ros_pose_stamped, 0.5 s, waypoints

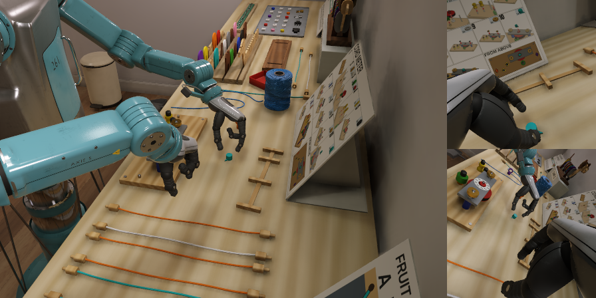R 389 -340 152, 0 0 -100, 62 79 0, 25, tips 15 19 124, 15 75 125, 7 43 74. L 535 -89 41, -13 -43 -89, -90 42 -7, 20, tips 15 -22 124, 15 -72 125, 7 -44 74. Base. Camera 376 -909 643, 14 79 -59, 98 -18 -1
right_pose: {position: {x: 0.3895, y: -0.3402, z: 0.1525}, orientation: {x: -0.326, y: -0.945, z: -0.001, w: 0.002}}
right_gripper: {position: 0.0249}
right_thumb: {thumb_x: 0.0152, thumb_y: 0.0190, thumb_z: 0.1242}
right_index: {index_x: 0.0153, index_y: 0.0748, index_z: 0.1252}
right_middle: {middle_x: 0.0066, middle_y: 0.0431, middle_z: 0.0744}
left_pose: {position: {x: 0.5355, y: -0.0894, z: 0.0407}, orientation: {x: 0.515, y: -0.825, z: 0.152, w: 0.176}}
left_gripper: {position: 0.0203}
left_thumb: {thumb_x: 0.0153, thumb_y: -0.0224, thumb_z: 0.1245}
left_index: {index_x: 0.0150, index_y: -0.0715, index_z: 0.1253}
left_middle: {middle_x: 0.0067, middle_y: -0.0438, middle_z: 0.0743}
base: {forward: 0.0000, left: 0.0000, turn_left: 0.000}

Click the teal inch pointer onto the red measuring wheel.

right_gripper: {position: 0.0247}
right_thumb: {thumb_x: 0.0151, thumb_y: 0.0189, thumb_z: 0.1242}
right_index: {index_x: 0.0154, index_y: 0.0742, index_z: 0.1252}
right_middle: {middle_x: 0.0066, middle_y: 0.0431, middle_z: 0.0745}
left_pose: {position: {x: 0.5351, y: -0.0918, z: 0.0413}, orientation: {x: 0.419, y: -0.899, z: 0.086, w: 0.098}}
left_gripper: {position: 0.0146}
left_thumb: {thumb_x: 0.0153, thumb_y: -0.0254, thumb_z: 0.1240}
left_index: {index_x: 0.0155, index_y: -0.0694, index_z: 0.1248}
left_middle: {middle_x: 0.0066, middle_y: -0.0440, middle_z: 0.0744}
base: {forward: -0.0002, left: 0.0000, turn_left: 0.000}
